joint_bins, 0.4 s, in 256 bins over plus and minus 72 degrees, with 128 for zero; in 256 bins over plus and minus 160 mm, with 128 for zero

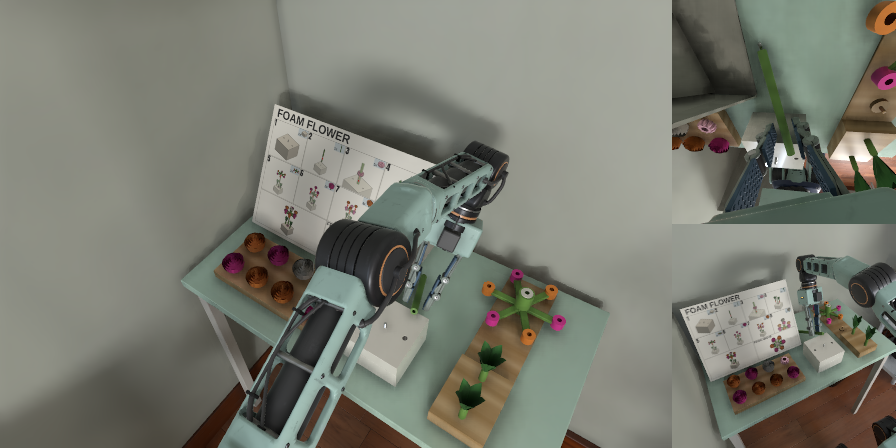R joints -8 65 -16 45 19 100 161, 573 45 78, -49 9 -87, 20 -96 -21, 30. Torso joints 230. Base. Camera 84 -157 842, 53 43 -73, 58 -81 -6

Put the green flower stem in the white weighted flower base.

127 129 128 130 129 125 128 2 128 128 128 128
